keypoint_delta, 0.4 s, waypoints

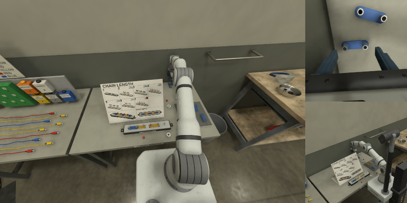R 178 660 816, 0 100 0, 17 0 -99, 80. Base. Camera 1580, 0 77 64, 100 0 0

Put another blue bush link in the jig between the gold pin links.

R499539503503501492496501509 B500500500
